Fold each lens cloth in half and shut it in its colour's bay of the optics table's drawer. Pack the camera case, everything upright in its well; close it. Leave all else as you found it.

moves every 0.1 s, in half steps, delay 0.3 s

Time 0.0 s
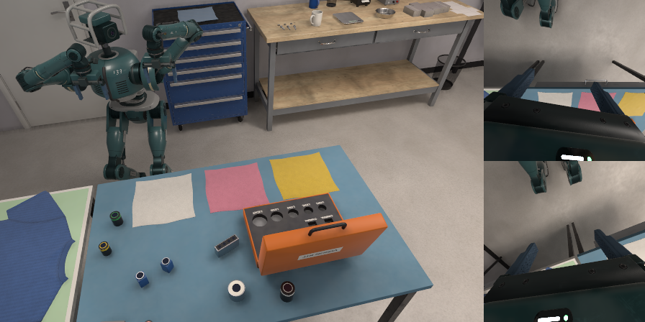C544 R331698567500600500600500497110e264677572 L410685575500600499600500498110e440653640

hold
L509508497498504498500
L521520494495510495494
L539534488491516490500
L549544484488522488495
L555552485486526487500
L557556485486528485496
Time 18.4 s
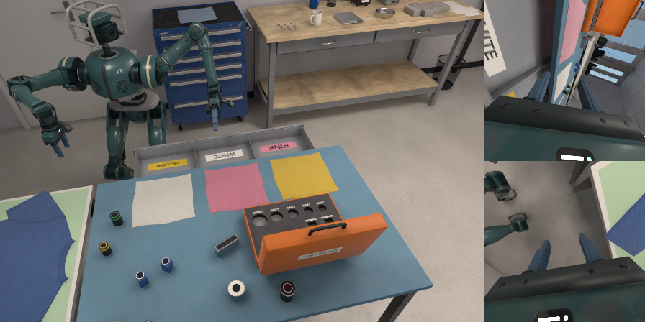C544 R301735518500600500497500400055e249685571 L462741561499532405502405468055e447664657

L450486439467512501500
L444480438465510500500
L440472437464510500500e531578475
Re502494502 L438466437463508502500e528582468
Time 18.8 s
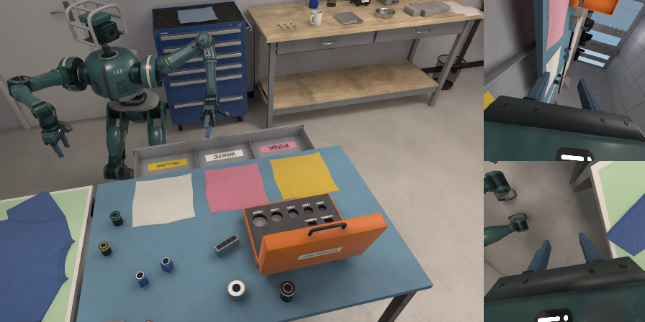C544 R301735517500600500497500400055e249685571 L452739549490511401501401489055e455677654

L436460436461506503500e524582457
R500498500 L434454438461504503500e517580448
L431448441461500503500
L430442445461498503500
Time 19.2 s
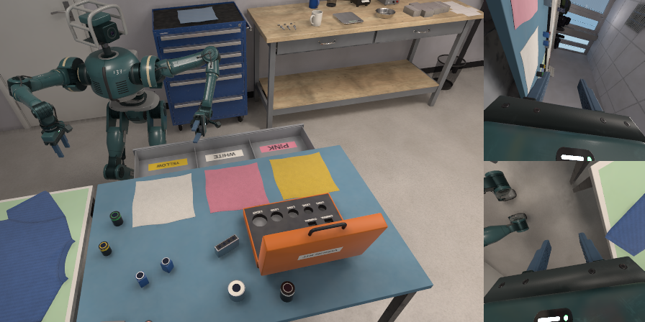C544 R302734517500600500497500400055e249684572 L439732536484483403502401517055e461694646

L428434449461496505500
L427430453460494507500e487574421
L431428456463490512500e478566413
L441438451473484518500e471560410
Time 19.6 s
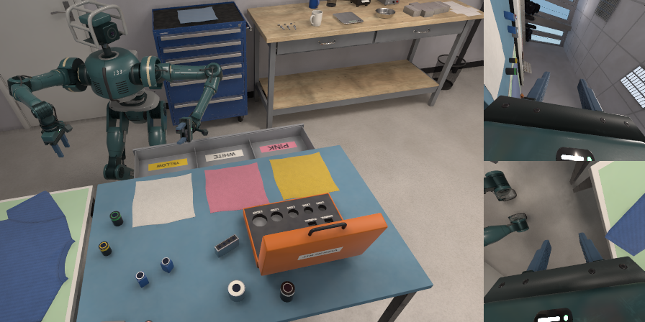C544 R301734518500600500497500400055e249685572 L423719524485455412504411545055e462712633

L461464441489478527500e461558408
L482496426508474536500e455548409
L491528419524474539500e450538414
L487554421536476537500e446528422
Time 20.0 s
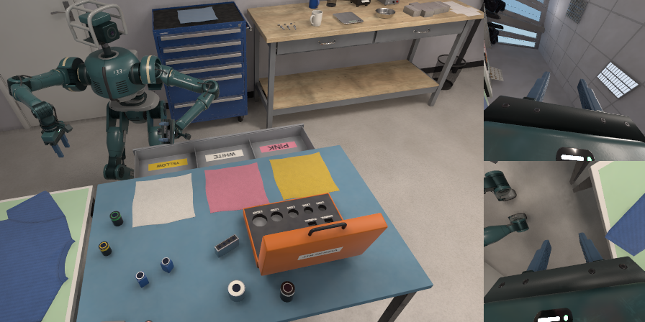C544 R301735517500600500497500400055e249684572 L412707515499438422508422562055e458722619

L476568427543480534500e443522427
L459576434548484530500e441516429
L439580441552490527500e437510432
L421580452555496524500e434504434
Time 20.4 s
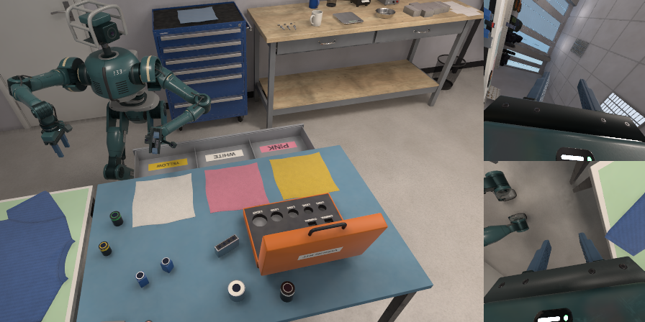C544 R301734517500600500497500400055e249684572 L408715496531461413521414546055e444732597

L404578465557500520500e432500438
L392578479560506514500e429496441
L386568493561510510500e430488447
L391562506560512506500e433482454
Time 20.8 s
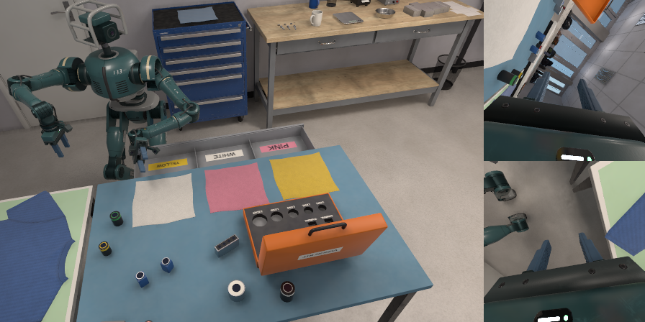C544 R301735518500600500497500400055e249685572 L392733485538503408535407511055e430733583

L412552515559512502500e444474462
L445542523558510496500e460468471
L483534526556506491500e477462480
L513526529554502491500e492456486
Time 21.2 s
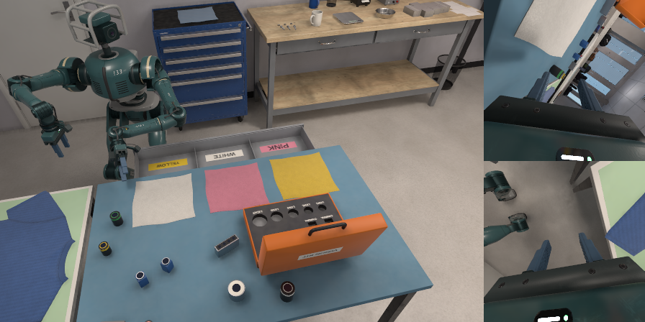C544 R301734517500600500497500400055e249684572 L370746485531544416538413468055e416730573

L527516531552500493500e500454490
L526508535549502496500e503456492
L512500535547506500500e499458494
L496492536544510503500e493460493
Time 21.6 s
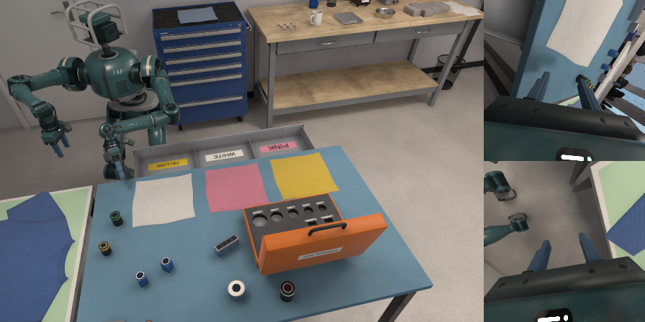C544 R301734518500600500497500400055e249684572 L370752491532572438532430436055e413721569

L478488535539514507500e489458492
L468482533535516510500e485462491
L460476532531518511500e481466491
Re500496500 L456474533529518511500e481466493
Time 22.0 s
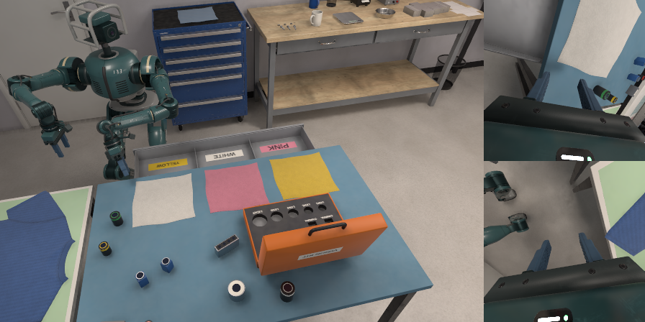C544 R301735518500600500497500400055e249685572 L370752498528588462527455415055e412712568

L458476531527518511500e481468495
L458474529522518512500e483470495
L463472528520518512500e486474498
L465472526518516511500e486474498
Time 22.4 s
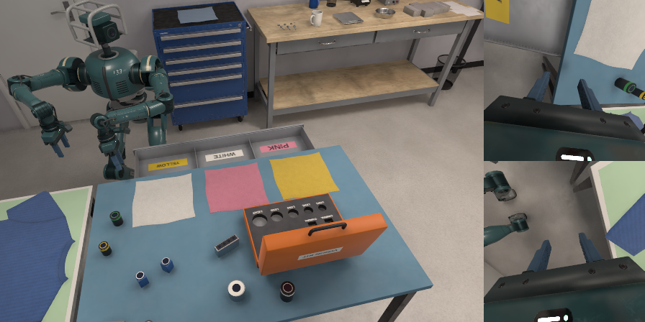C544 R301735517500600500497500400055e249684572 L361747505516596479517476404055e408705566

L468476523516514511500e486478498
L472476520512512510500e490480500
L477478518511512508500e492484501
L481482517509510508500e492486499
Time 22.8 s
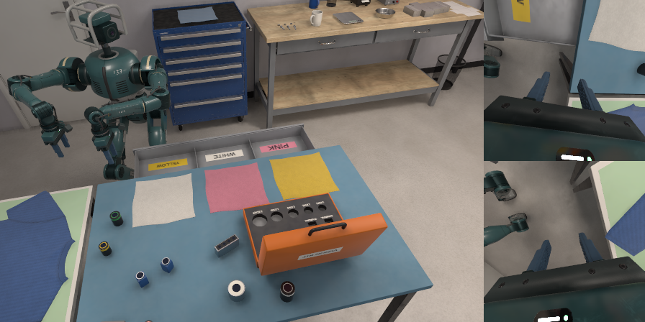C544 R301734517500600500497500400055e249684572 L354742511508599490508490401055e406701566

L483484513507508507500e494488499
L488490508505506505500e496494499
L493492505504504503500e496494499
L497496504
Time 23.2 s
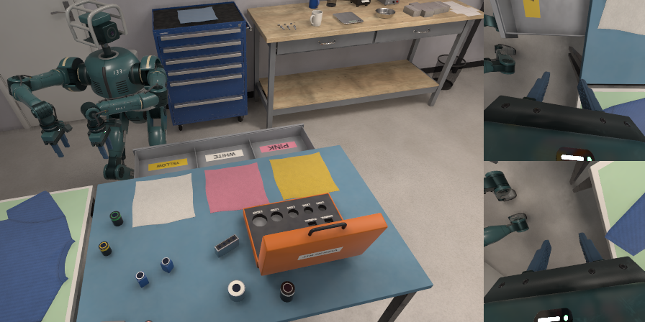C544 R301734518500600500497500400055e249684572 L349737515501600497500497400055e404697566

L498500502
hold
L500500500
hold
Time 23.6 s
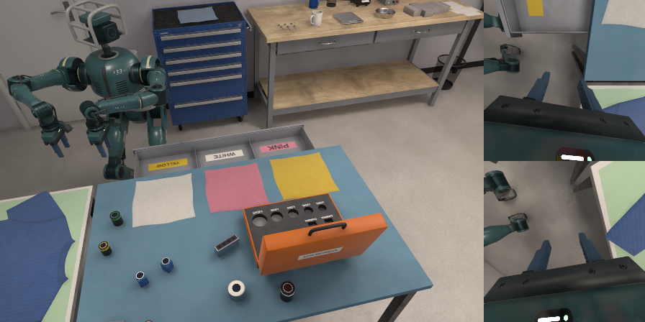C544 R301734517500600500497500400055e249684572 L348736516499600500498500400055e403696566

B501501500
B503504502
B507509506
B512515510
B517520513
B520525515
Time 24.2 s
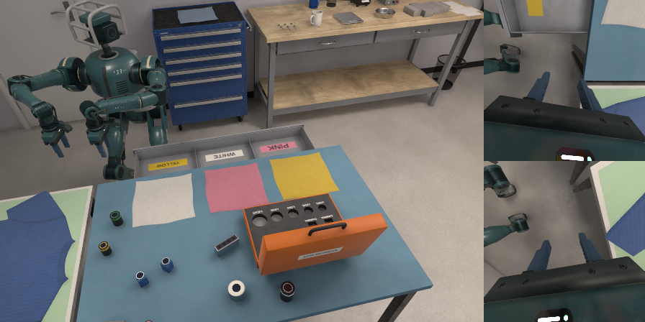C544 R303734517500600500498500400055e251684570 L349736515499600499498499400055e405696565

B523529517
B526532520
B528535522
B529537523
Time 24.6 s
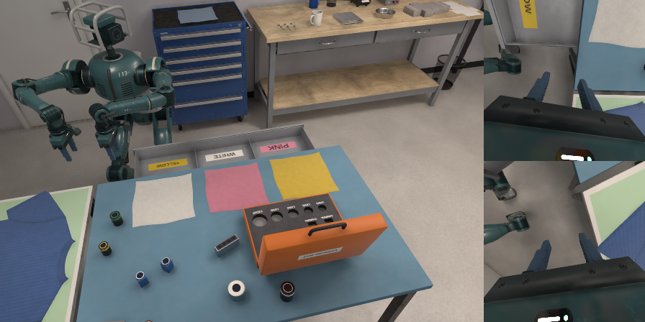C544 R317734508500600500502500400055e265684558 L364736508499600499502499400055e419696560

B529538523
B530537523
B529536522
B528535521
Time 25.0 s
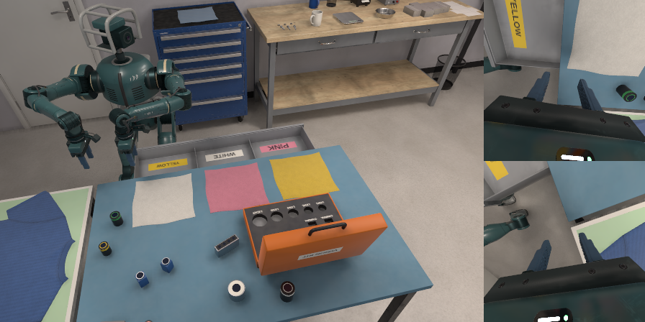C544 R342734496500600500508500400055e287684542 L388736499499600499509499400055e441696554

B526533520
B523529518
B520525516
B516520513
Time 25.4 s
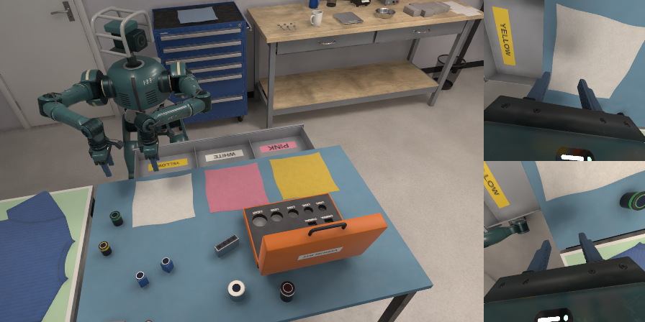C544 R368734484500600500515500401055e309684527 L414736491499600499515500401055e462696549

B513516510
B508510506
B504505503
hold
